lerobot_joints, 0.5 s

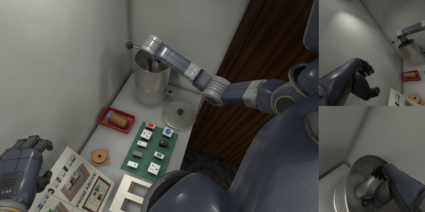R joints 6 50 -31 58 -11 -89 67, 651 -214 942, 0 -1 -100, 63 -77 0, 73, tips 15 2 124, 21 90 125, 4 91 126, -12 91 122, -28 91 109. L joints 70 37 -4 119 88 -111 -26, 355 342 1184, 44 -25 -86, -74 43 -51, 43, tips 15 -18 124, 21 -76 125, 4 -76 125, -13 -77 122, -27 -79 110. Torso joints 653. Base. Camera 100 284 1638, 40 -43 -81, -64 -76 9
{"right_j1.pos": 6.2, "right_j2.pos": 50.3, "right_j3.pos": -31.1, "right_j4.pos": 57.6, "right_j5.pos": -10.9, "right_j6.pos": -88.9, "right_j7.pos": 67.3, "right_grip.pos": 76, "right_thumb_x.pos": 14.8, "right_thumb_y.pos": 2.3, "right_thumb_z.pos": 124.3, "right_index_x.pos": 20.6, "right_index_y.pos": 90.4, "right_index_z.pos": 125.4, "right_middle_x.pos": 4.3, "right_middle_y.pos": 90.9, "right_middle_z.pos": 125.7, "right_ring_x.pos": -12.4, "right_ring_y.pos": 91.5, "right_ring_z.pos": 121.8, "right_little_x.pos": -27.8, "right_little_y.pos": 91.2, "right_little_z.pos": 108.5, "left_j1.pos": 70.4, "left_j2.pos": 37.3, "left_j3.pos": -3.8, "left_j4.pos": 119.2, "left_j5.pos": 88.3, "left_j6.pos": -111.3, "left_j7.pos": -25.7, "left_grip.pos": 45, "left_thumb_x.pos": 14.9, "left_thumb_y.pos": -17.7, "left_thumb_z.pos": 124.4, "left_index_x.pos": 20.7, "left_index_y.pos": -75.6, "left_index_z.pos": 125.3, "left_middle_x.pos": 4.3, "left_middle_y.pos": -76.1, "left_middle_z.pos": 125.4, "left_ring_x.pos": -12.5, "left_ring_y.pos": -77.1, "left_ring_z.pos": 121.5, "left_little_x.pos": -27.2, "left_little_y.pos": -79.3, "left_little_z.pos": 109.5, "t1.pos": 653.2, "forward.pos": 0.0, "left.pos": 0.0, "turn_left.pos": 0.0}

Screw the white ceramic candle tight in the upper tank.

{"right_j1.pos": 13.1, "right_j2.pos": 45.2, "right_j3.pos": -32.5, "right_j4.pos": 67.1, "right_j5.pos": -3.1, "right_j6.pos": -79.7, "right_j7.pos": 45.1, "right_grip.pos": 76, "right_thumb_x.pos": 14.9, "right_thumb_y.pos": 2.5, "right_thumb_z.pos": 124.2, "right_index_x.pos": 20.4, "right_index_y.pos": 90.3, "right_index_z.pos": 125.3, "right_middle_x.pos": 4.4, "right_middle_y.pos": 90.7, "right_middle_z.pos": 125.7, "right_ring_x.pos": -12.9, "right_ring_y.pos": 90.8, "right_ring_z.pos": 121.2, "right_little_x.pos": -28.1, "right_little_y.pos": 92.8, "right_little_z.pos": 108.4, "left_j1.pos": 70.4, "left_j2.pos": 37.3, "left_j3.pos": -3.8, "left_j4.pos": 119.2, "left_j5.pos": 88.3, "left_j6.pos": -111.3, "left_j7.pos": -25.7, "left_grip.pos": 45, "left_thumb_x.pos": 15.0, "left_thumb_y.pos": -17.8, "left_thumb_z.pos": 124.4, "left_index_x.pos": 20.7, "left_index_y.pos": -75.7, "left_index_z.pos": 125.3, "left_middle_x.pos": 4.3, "left_middle_y.pos": -76.3, "left_middle_z.pos": 125.5, "left_ring_x.pos": -12.5, "left_ring_y.pos": -76.9, "left_ring_z.pos": 121.5, "left_little_x.pos": -27.2, "left_little_y.pos": -79.1, "left_little_z.pos": 109.6, "t1.pos": 653.1, "forward.pos": 0.0, "left.pos": 0.0, "turn_left.pos": 0.0}
